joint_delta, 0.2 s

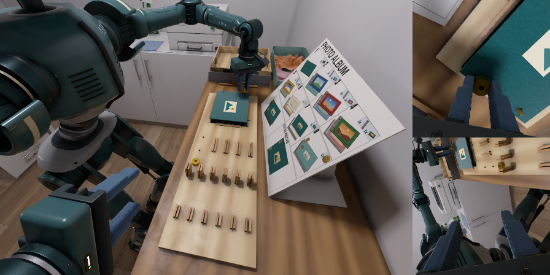R joints 124 95 -117 114 -31 77 16, 332 -277 1064, 0 89 -47, 0 -47 -89, 51. L joints 92 58 -95 96 -89 87 158, 480 309 915, 0 0 -100, -87 -49 0, 20. Torso joints 360. Base. Camera 476 -388 1316, -15 69 -71, 98 20 -2

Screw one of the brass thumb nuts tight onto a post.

L495500498499496495500480 B500500500
